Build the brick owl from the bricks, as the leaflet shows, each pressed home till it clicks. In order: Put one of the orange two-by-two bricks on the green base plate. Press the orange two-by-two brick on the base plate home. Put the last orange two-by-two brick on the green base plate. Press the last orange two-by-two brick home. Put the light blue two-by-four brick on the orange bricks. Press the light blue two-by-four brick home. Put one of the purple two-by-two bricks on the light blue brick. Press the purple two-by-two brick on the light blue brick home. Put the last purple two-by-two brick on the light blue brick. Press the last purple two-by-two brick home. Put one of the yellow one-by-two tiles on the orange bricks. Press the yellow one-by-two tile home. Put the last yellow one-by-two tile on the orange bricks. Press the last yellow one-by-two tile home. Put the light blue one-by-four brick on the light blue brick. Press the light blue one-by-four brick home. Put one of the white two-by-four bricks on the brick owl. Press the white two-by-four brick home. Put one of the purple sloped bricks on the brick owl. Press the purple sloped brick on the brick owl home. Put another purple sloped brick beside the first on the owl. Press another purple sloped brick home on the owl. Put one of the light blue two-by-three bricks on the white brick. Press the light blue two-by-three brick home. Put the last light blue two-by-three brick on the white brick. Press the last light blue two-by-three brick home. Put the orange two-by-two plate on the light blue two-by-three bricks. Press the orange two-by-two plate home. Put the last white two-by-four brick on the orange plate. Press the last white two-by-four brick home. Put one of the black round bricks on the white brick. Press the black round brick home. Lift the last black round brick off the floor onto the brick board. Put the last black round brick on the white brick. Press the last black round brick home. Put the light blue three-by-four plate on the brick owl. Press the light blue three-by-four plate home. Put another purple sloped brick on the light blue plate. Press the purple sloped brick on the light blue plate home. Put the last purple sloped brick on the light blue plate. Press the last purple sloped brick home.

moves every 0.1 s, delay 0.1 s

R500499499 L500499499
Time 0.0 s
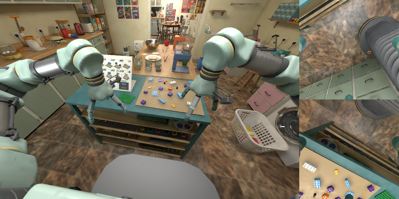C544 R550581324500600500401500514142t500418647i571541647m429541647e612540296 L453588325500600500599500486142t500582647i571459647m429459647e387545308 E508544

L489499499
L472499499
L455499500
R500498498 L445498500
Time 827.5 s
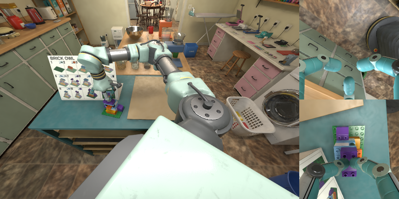C551 R444608340500600500429500430069t500492646i508505647m405555629e511554362 L370584191501600500542500591027t500522633i518489633m482490633e395539127 E446550

R501502501500499500500
R501502501
R501503500
R501503500
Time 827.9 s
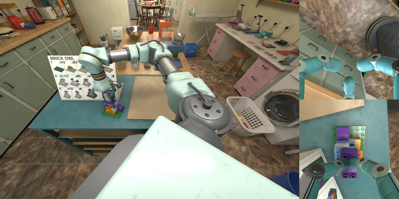C551 R444609340500600500429500429069t500492646i508505647m405555629e511555362 L370584191501600500542500591027t500522633i518489633m482490633e395539127 E446550

R502504500
R502504500
R502504500i499499500
R501505500i498499500
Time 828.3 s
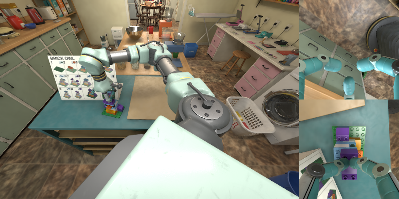C551 R444610340500600500430500429069t500492646i508504647m405555629e512555362 L370584191501600500542500591027t500522633i518489633m482490633e395539127 E446550

R501507501t500501501
R501508501i497500500
R501509500500499500500
R501510500i500499500
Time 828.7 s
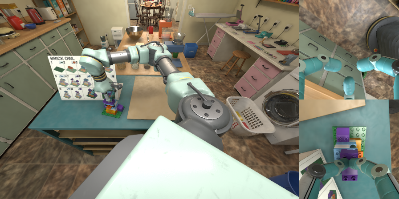C551 R440612343500600500431500428067t500493646i506505647m405555629e507557366 L369585192500600500540500592027t500522633i518489633m482490633e395540129 E446550

R501511500t500498501i501499500
R501512500t500497501
Rt500496502
R501512500t500495502i502498500
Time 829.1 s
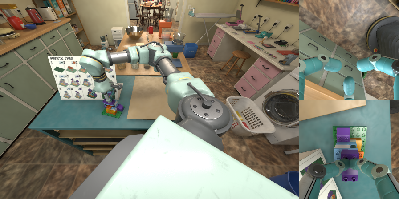C551 R440612343500600500431500427067t500493646i506505646m405555629e506557366 L369585192500600500540500592027t500522633i518489633m482490633e395540129 E446550

Rt500494503i503497500
Ri504497500
hold
Ri501499501
Rt500495505i500500501
hold
Rt500496505
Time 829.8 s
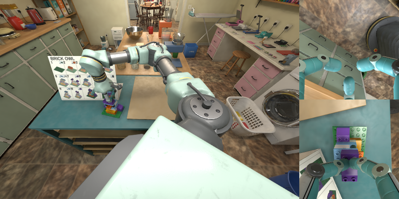C551 R440612343500600501431500427067t500493646i507504646m405555629e506557366 L369585192500600500540500592027t500522633i518489633m482490633e395540130 E446550

Rt500495504
Rt500495503i500499500
R501510500t500494501
R501508500t500493500
R501504500t500493500i500498500
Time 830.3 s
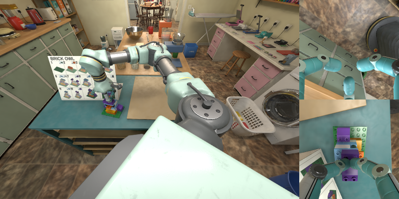C551 R440612343500600500431500427067t500493646i506505647m405555629e506557366 L368585193500600500540500592027t500522633i518489633m482490633e395540130 E446550

R501501500
R502497500i502500501
R502495500t500498504i503501502
R503492500t500503503i502502501
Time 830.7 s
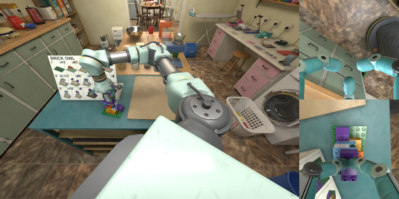C551 R440612343500600500432500427069t500489645i507503647m405555629e507557366 L369585192501600500540500592027t500522633i518489633m482490633e396540129 E446550

R502490500t500507501
R500485501t500506500i499501500
R497480501t500501499i499500499
R495476501t500498499
